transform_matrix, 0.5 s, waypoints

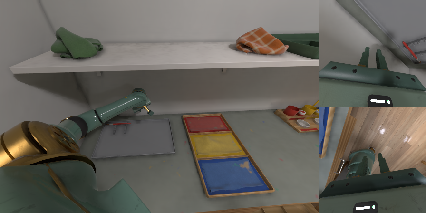R 361 -271 142, 5 0 -100, 0 -100 0, 30. L 487 540 127, 38 43 -82, -91 32 -25, 20. Base. Head 41 39. Camera 116 57 629, 58 51 -63, 66 -75 0
right matrix: 0.999 0.003 0.051 0.361 0.003 -1.000 -0.002 -0.271 0.051 0.002 -0.999 0.142; gripper: 0.030
left matrix: -0.159 -0.912 0.378 0.487 -0.843 0.324 0.428 0.540 -0.513 -0.251 -0.821 0.127; gripper: 0.020
base: 0.000 0.000 0.000
head: 0.722 0.680

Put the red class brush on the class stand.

right matrix: 0.999 0.003 0.051 0.361 0.003 -1.000 -0.003 -0.271 0.051 0.003 -0.999 0.143
left matrix: 0.140 -0.943 0.303 0.442 -0.987 -0.109 0.119 0.569 -0.079 -0.315 -0.946 0.107
